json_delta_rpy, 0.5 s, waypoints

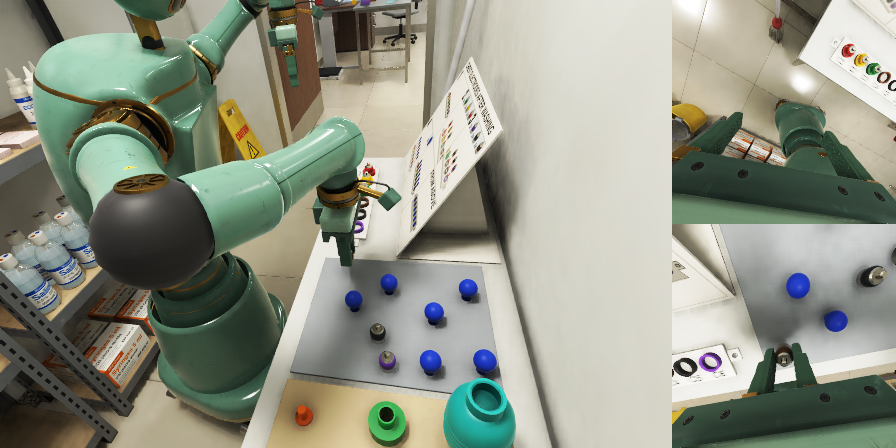R 432 -283 59, 1 -1 -100, -29 -96 0, 23. L 374 226 249, 0 0 -100, 0 -100 0, 110. Camera 410 -754 489, 2 79 -61, 99 -10 -11

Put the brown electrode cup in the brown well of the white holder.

{"right": {"position": {"x": 26.8, "y": 98.3, "z": 22.8}, "rotation": {"roll": 0.0, "pitch": 0.1, "yaw": 0.0}, "grip": 0.13}, "left": {"position": {"x": 0.5, "y": 0.5, "z": -0.4}}}
